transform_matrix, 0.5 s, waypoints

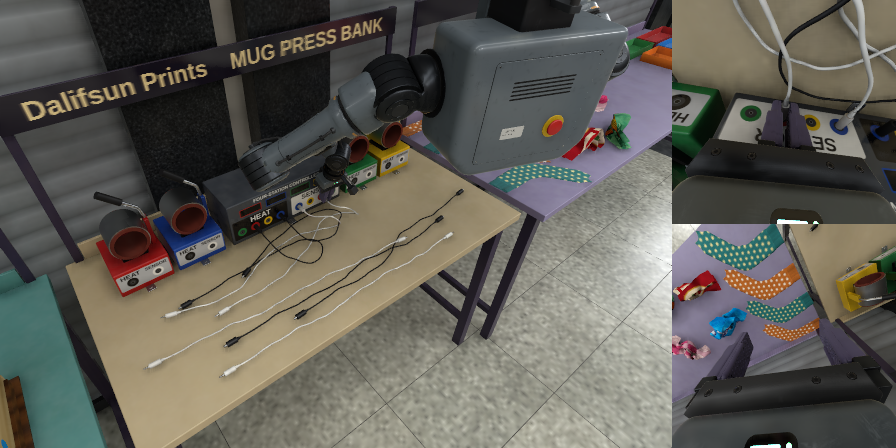R 539 -375 1342, 0 0 -100, 0 100 0, 94. L 398 283 853, 32 12 -94, -34 94 0, 11. Base. Camera -693 587 1730, 71 -22 -66, -30 -95 0
right matrix: -1.000 0.000 -0.002 0.539 0.000 1.000 -0.001 -0.375 0.002 -0.001 -1.000 1.342; gripper: 0.094
left matrix: -0.884 -0.344 0.317 0.398 -0.324 0.939 0.117 0.283 -0.338 0.001 -0.941 0.853; gripper: 0.011
base: 0.000 0.000 0.000

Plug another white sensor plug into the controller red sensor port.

right matrix: -1.000 0.000 0.000 0.541 0.000 1.000 0.000 -0.374 0.000 0.000 -1.000 1.342
left matrix: -0.875 -0.350 0.334 0.410 -0.326 0.937 0.126 0.289 -0.357 0.002 -0.934 0.856; gripper: 0.000
